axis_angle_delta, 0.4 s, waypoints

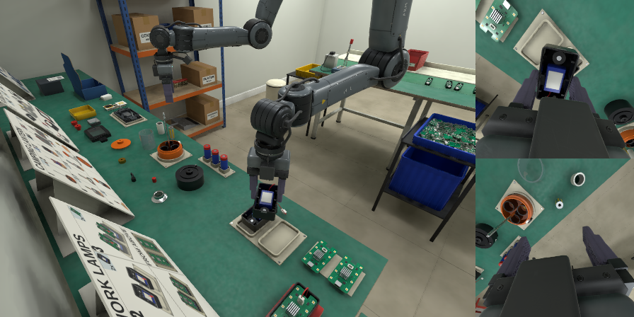R 530 -182 210, 0 0 -100, 0 -100 0, 94. L 282 364 134, -1 4 -100, 93 -37 -2, 56. Base. Camera 440 815 575, -15 -81 -57, -98 18 0

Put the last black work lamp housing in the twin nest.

right position: 0.0 0.0 0.0
left position: -6.4 -0.3 -1.2; rotation: 0.04 0.01 -1.00 29.9; gripper: 5.2
